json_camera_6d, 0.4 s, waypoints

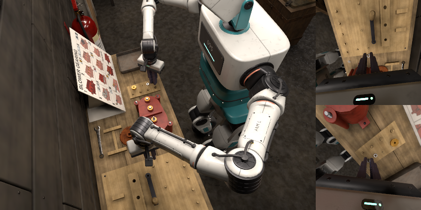R -24 -129 1242, 7 53 85, -88 -37 31, 12. L -28 208 906, 7 52 85, -95 31 -11, 12. Base. Camera 1824, -7 -53 -85
{"right": {"position": [-0.024, -0.129, 1.242], "rotation": [-0.477, 0.765, -0.433, -0.876, -0.373, 0.307], "gripper": 0.012}, "left": {"position": [-0.028, 0.208, 0.906], "rotation": [0.318, 0.795, -0.516, -0.946, 0.306, -0.110], "gripper": 0.012}, "base": [0.000, 0.000, 0.000]}

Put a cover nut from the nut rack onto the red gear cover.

{"right": {"position": [-0.036, -0.172, 1.169], "rotation": [-0.452, 0.772, -0.446, -0.889, -0.352, 0.292], "gripper": 0.000}, "left": {"position": [-0.058, 0.123, 0.955], "rotation": [0.342, 0.786, -0.516, -0.937, 0.328, -0.121], "gripper": 0.000}, "base": [0.000, 0.000, 0.000]}
